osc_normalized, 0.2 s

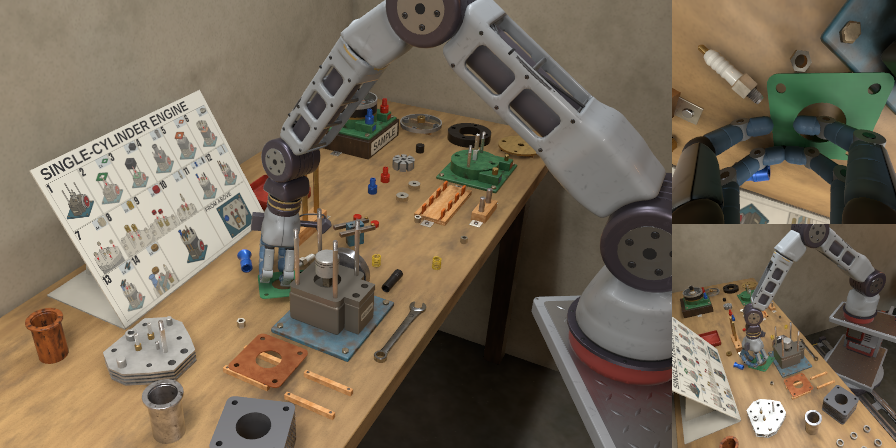R 816 -312 0, 17 1 -99, -9 100 0, 19, tips 18 -18 130, 18 17 130, -18 7 131, -18 -6 131. Base. Camera 752 757 761, -4 -85 -52, -100 5 0

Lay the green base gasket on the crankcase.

[-0.001, 0.000, 0.008, 0.000, 0.000, 0.000, 0.95, 0.000, 0.001, -0.006, 0.000, -0.009, -0.006, 0.000, -0.008, -0.002, 0.000, 0.000, 0.000, 0.000, 0.000, 0.000]
